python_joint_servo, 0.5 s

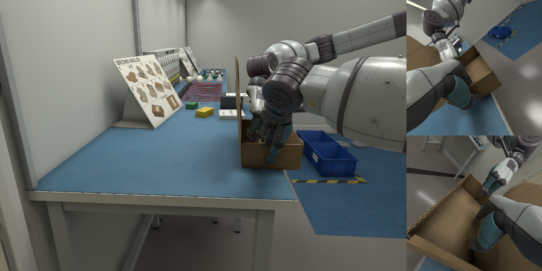R joints 92 36 -79 90 86 -50 -46, 770 -16 29, 24 -1 -97, 2 100 0, 30, tips 21 23 153, 22 93 155, 8 54 92. L joints 76 43 -55 90 95 -66 -61, 737 134 42, 10 -11 -99, 2 99 -11, 0, tips 22 -47 152, 24 -73 153, 9 -56 78. Torso joints 450. Base. Camera 869 829 332, 6 -94 -32, -100 -7 0
right.servo_j([1.608, 0.625, -1.386, 1.574, 1.495, -0.866, -0.806])
right.gripper.move(0.030)
right.move_thumb(0.021, 0.023, 0.153)
right.move_index(0.022, 0.093, 0.155)
right.move_middle(0.008, 0.054, 0.092)
left.servo_j([1.335, 0.748, -0.963, 1.575, 1.665, -1.152, -1.065])
left.gripper.move(0.000)
left.move_thumb(0.022, -0.047, 0.152)
left.move_index(0.024, -0.073, 0.153)
left.move_middle(0.009, -0.056, 0.078)
torso.move(0.450)
base.move(0.000, 0.000, 0.000)

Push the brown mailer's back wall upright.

right.servo_j([1.608, 0.612, -1.380, 1.541, 1.509, -0.870, -0.833])
right.move_thumb(0.022, 0.023, 0.153)
right.move_index(0.022, 0.093, 0.154)
right.move_middle(0.008, 0.054, 0.093)
left.servo_j([1.333, 0.744, -0.963, 1.565, 1.672, -1.159, -1.068])
left.move_thumb(0.023, -0.055, 0.149)
left.move_index(0.025, -0.065, 0.151)
left.move_middle(0.009, -0.056, 0.080)
